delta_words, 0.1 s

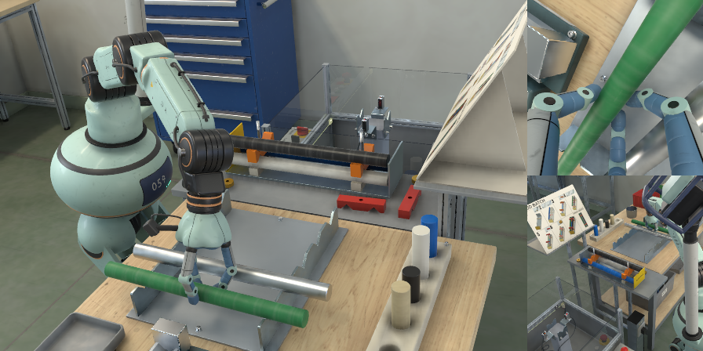R -187 726 866, -15 94 -30, 40 33 85, 26, tips 0 -26 147, 13 13 144, -14 13 144. Base. Camera 1687, -5 50 86, 99 11 0

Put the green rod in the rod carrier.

R up 22 close 15t500516493i491489494m509489494 B500500500
